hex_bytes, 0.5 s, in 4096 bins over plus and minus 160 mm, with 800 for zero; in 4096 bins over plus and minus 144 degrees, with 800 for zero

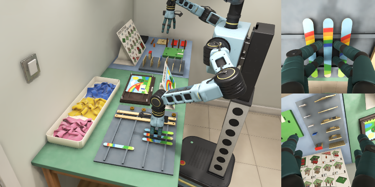R 217 477 1572, 0 100 0, -48 0 -88, 112, tips 19 -66 131, 19 66 131, -19 66 131, -19 -66 131. L 97 769 782, 0 100 0, 20 0 98, 18, tips 19 17 131, 19 -17 132, -19 -17 131, -19 17 131. Base. Camera 798, 1 56 83, 100 -2 0

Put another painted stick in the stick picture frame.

800800800800800800000800800800800800800800800800800800800800800800800800800FFF8007777E08008B17C980088D7D28007747D1800800800
